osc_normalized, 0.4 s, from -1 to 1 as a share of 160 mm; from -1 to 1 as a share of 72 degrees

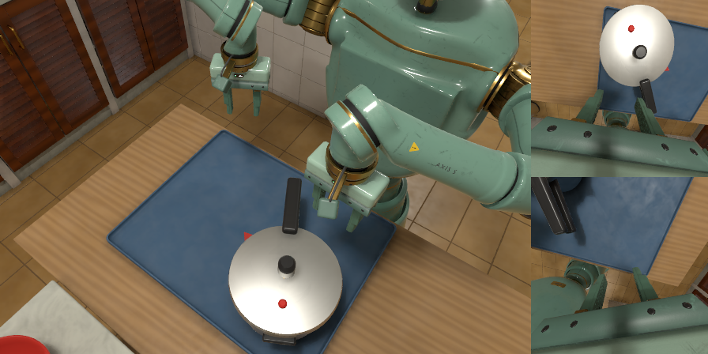R 400 -209 259, 0 0 -100, 54 -84 0, 46. L 513 95 294, 0 0 -100, 0 -100 0, 56. Base. Camera 847 217 846, -46 -37 -80, -64 77 0

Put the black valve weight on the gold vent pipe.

[0.000, 0.000, 0.000, 0.000, 0.000, 0.000, 0.16, -0.014, -0.007, 0.009, 0.000, 0.000, 0.000, -0.02, 0.000, 0.000, 0.000]
